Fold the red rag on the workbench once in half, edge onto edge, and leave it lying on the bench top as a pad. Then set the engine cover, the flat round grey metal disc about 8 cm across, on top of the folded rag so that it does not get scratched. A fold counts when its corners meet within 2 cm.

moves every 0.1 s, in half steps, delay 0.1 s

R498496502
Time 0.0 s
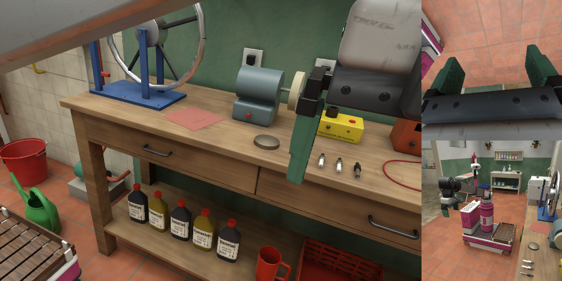C529 R531528282500600500590500457094e509488288

R496500518
R492508542500502500500
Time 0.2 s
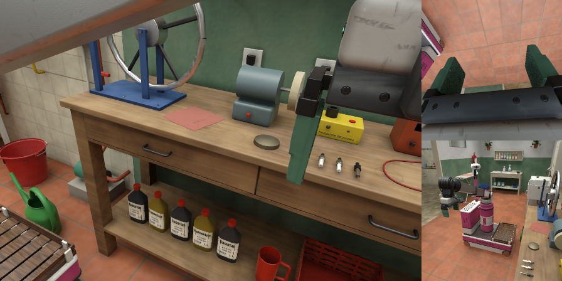C529 R531528282500600500590500457094e508488288

R485518574500504500500
R479524596500504500500
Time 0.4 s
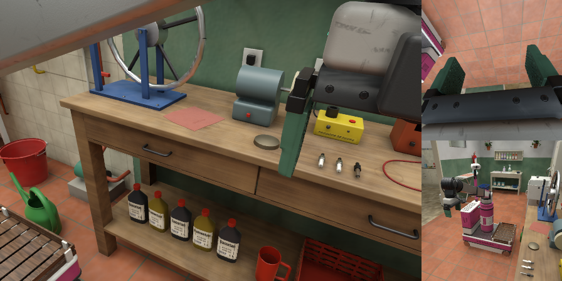C529 R530529287500600500590500456094e508489291

R477528612500504500500
R475530620500504500500
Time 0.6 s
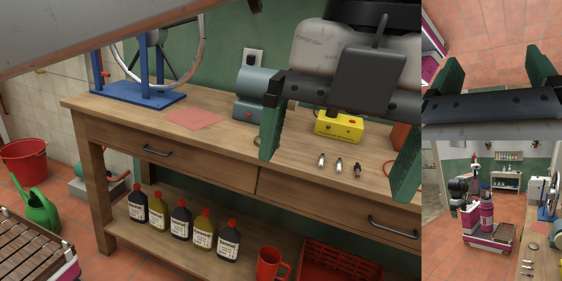C529 R528532297500600500589500455094e506492300

R475532624500506500500
R475532628500506500500
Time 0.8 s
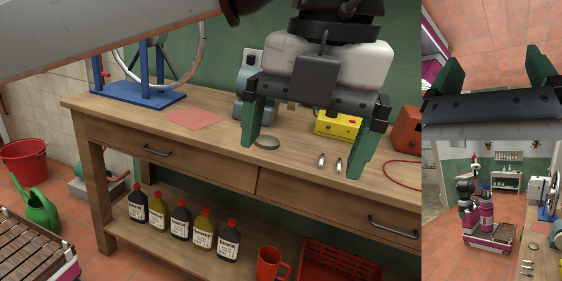C529 R526536309500600500588500453094e503495310

R475534626500506500500
R475534626500504500500
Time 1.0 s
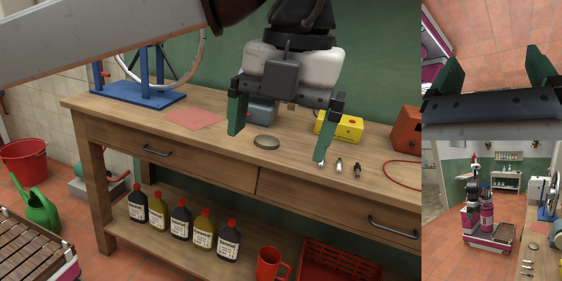C529 R524539321500600500587500451094e501498322

R475534626500504500500
R477532626500506500500
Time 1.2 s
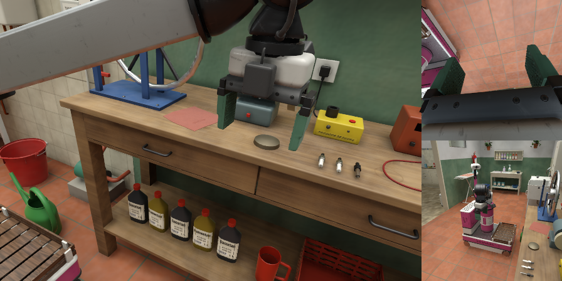C529 R521543334500600500587500450094e498502333

R475532624500506500500
R475532624500506500500
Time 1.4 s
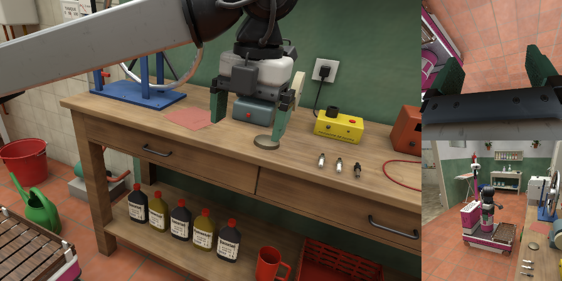C529 R519547346500600499585500448094e496505345

R475534626502504500500
R475534626502504500500
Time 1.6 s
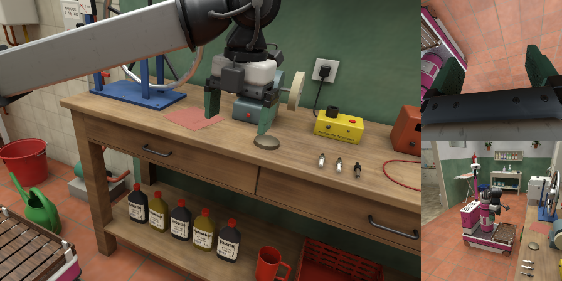C529 R516551359500600499584500446094e493509356

R475534626500506500500
R475532626500506500500
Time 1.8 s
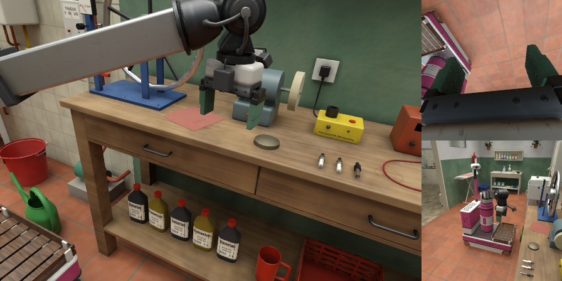C529 R514554371500600500584500445094e491512367

R475532626500506500500
R475532624
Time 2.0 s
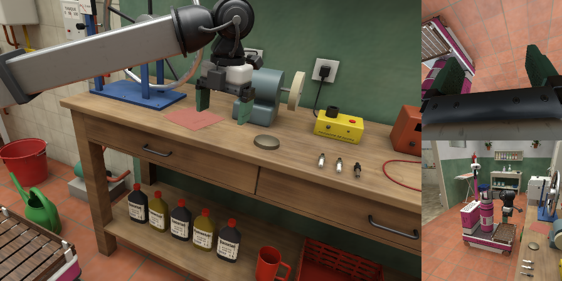C529 R512558384500600500582500443094e488516379

R475534626502504500500
R475534626502506500500
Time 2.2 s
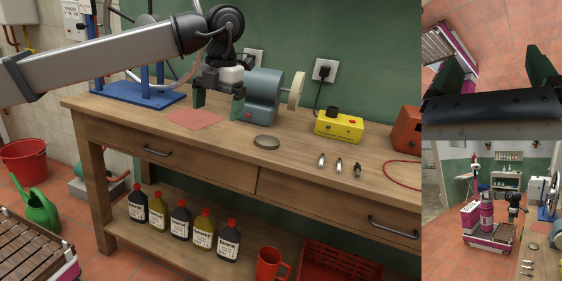C529 R509562396500600499582500442094e486519390

R475534626500506500500
R475532624500506500500
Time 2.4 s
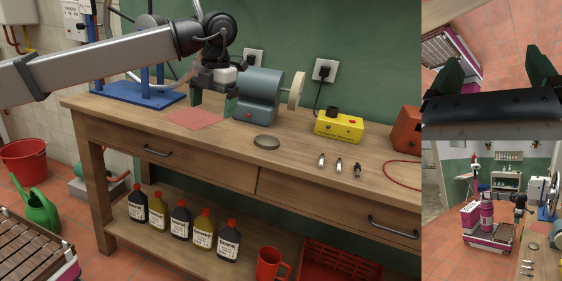C529 R507565408500600500580500440094e484523401

R475532622
R475532620502504500500
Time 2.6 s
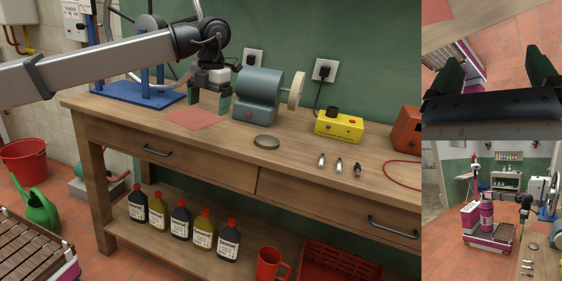C529 R505569421500600500579500439094e482526412

R477530612500504500500
R481524596500506500500
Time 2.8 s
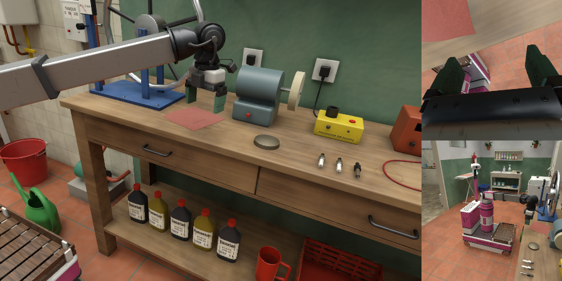C529 R502573433500600500578500438094e480529423

R485518576
R487512558
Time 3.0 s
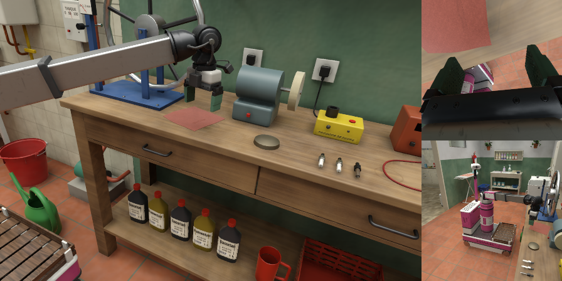C529 R501575442500600499577500436094e478532432

R492508536
hold
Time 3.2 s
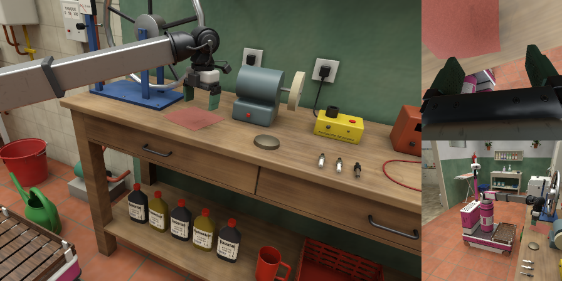C529 R500577447500600500577500436094e477533438

R498498504
hold
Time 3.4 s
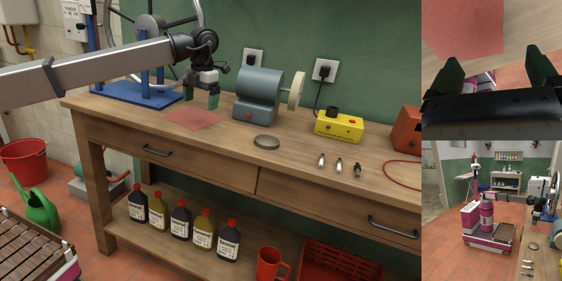C529 R499577448500600500577500436094e477534439

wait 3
R498496502
hold
hold
R500500502500502500461
R506514506
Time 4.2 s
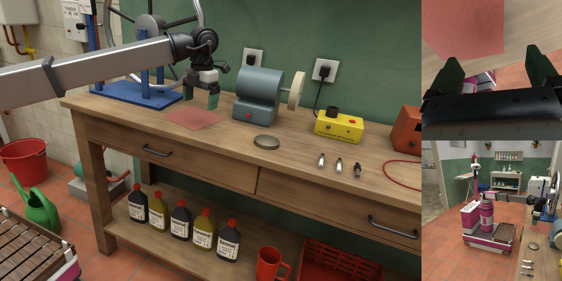C529 R499577448500600500577500436094e477534439

R514532512500504500500
R522550518502504500500
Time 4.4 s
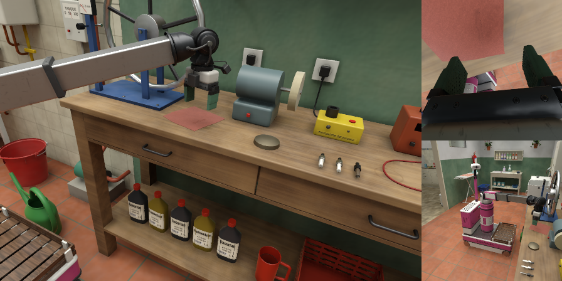C529 R500578448500600500576500435070e477535440

R526558520502506500500
R520554516
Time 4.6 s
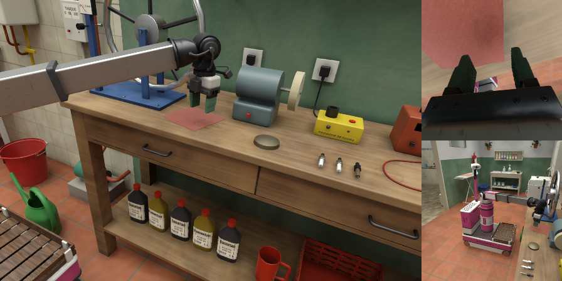C529 R502583450499600500575501434055e479539441

R512546510500504500500
R504530504500506500500
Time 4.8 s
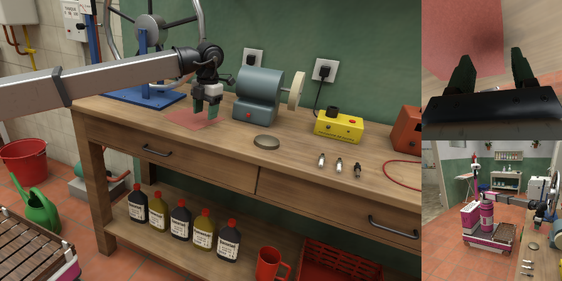C529 R504589452499600501574501433055e482545442

R500518502
hold
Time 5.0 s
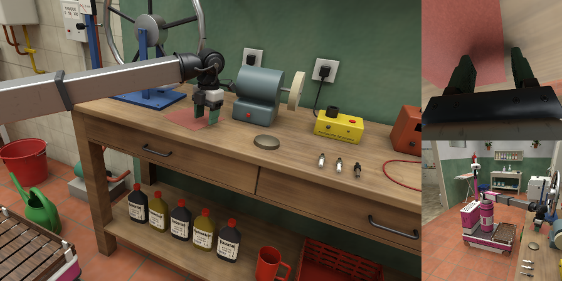C529 R505593452499600501573501432055e482548443

hold
hold
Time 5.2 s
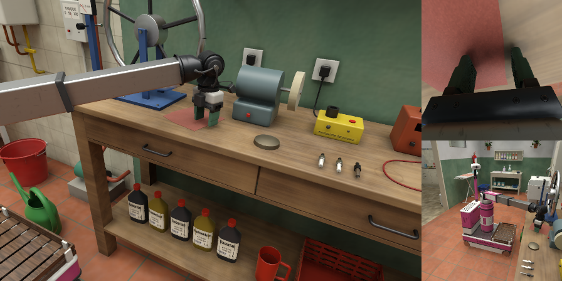C529 R505594452499600501572501431055e482549443

hold
R500500500
R500502500498498498500
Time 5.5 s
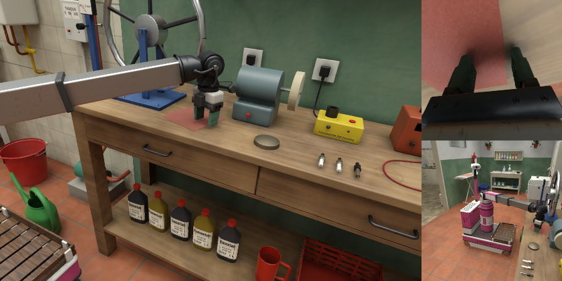C529 R505594452499600501572501431055e482549443

R500504500
R498504502
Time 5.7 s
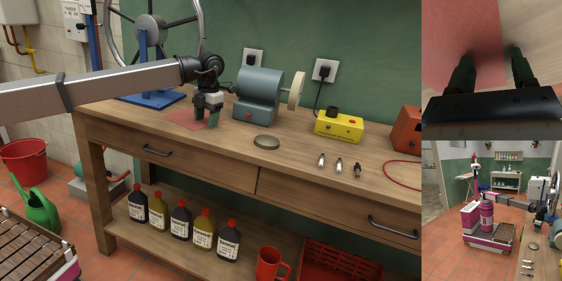C529 R505594452500600500573500432055e482549443

R498504502
R498502502
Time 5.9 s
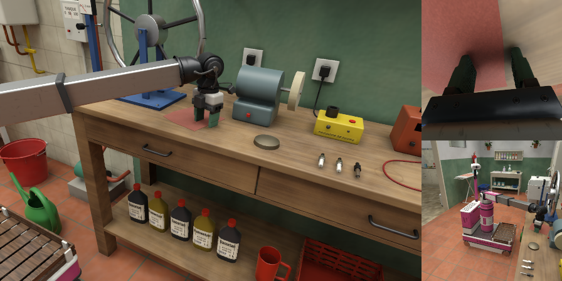C529 R505595452500600500573500432055e482550443

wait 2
R500502500500496500500
R504502500498490500500
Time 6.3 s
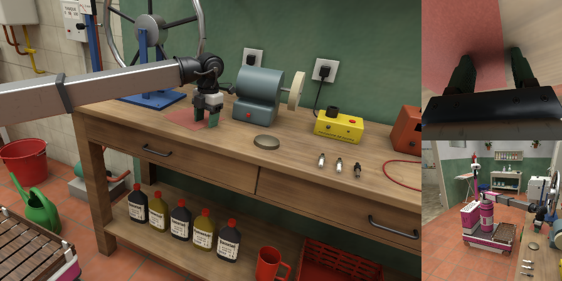C529 R505595452500600500573500432055e482550443

R508502498498484500500
R510502498498478498500
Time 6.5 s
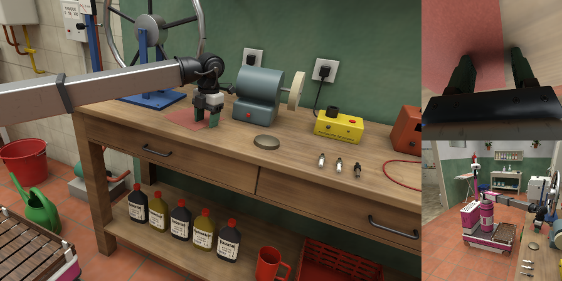C529 R506595452500600500576500435055e482550443

R512504496500474498500
R514504498500472498500
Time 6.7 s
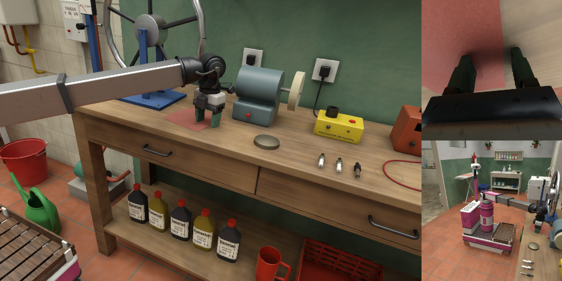C529 R507595452500600500581500441055e483550443

R514502496498470500500
R514502498498470498500
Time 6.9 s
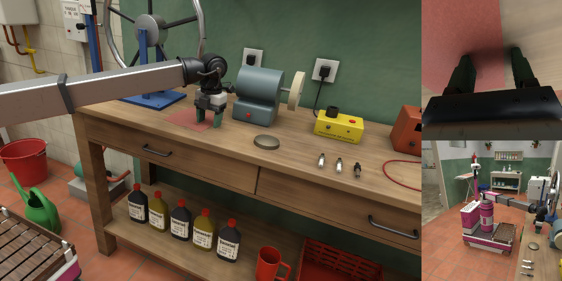C529 R508595451500600501586500449055e485550442

R512504498498472498500
R508504498500476500500
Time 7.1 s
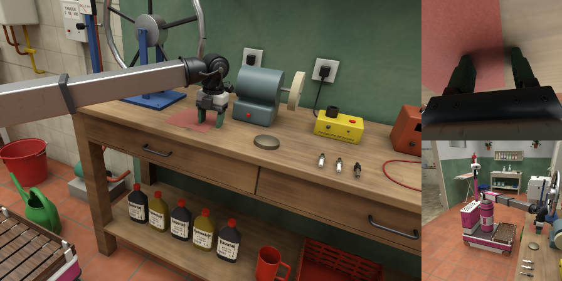C529 R509595451500600500591500458055e486550442

R506502498500482502500
R502502500500490502500
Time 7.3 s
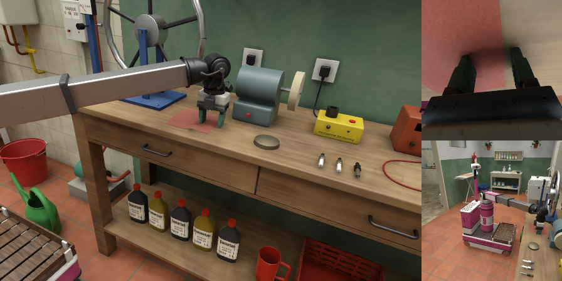C529 R510595451499600501594501465055e487550442

R500502502
hold
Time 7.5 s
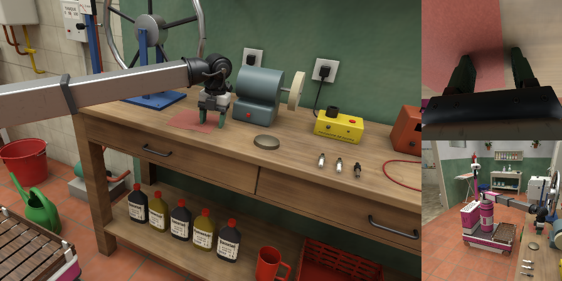C529 R510595451498600501595502468055e488550442

R500502502500500500500
hold
hold
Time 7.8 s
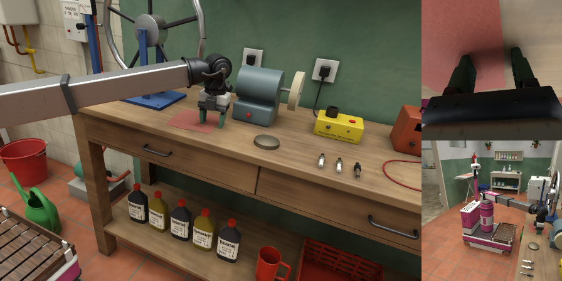C529 R510595451498600501595502468055e488550442

hold
R496502502500500500489
R492502504
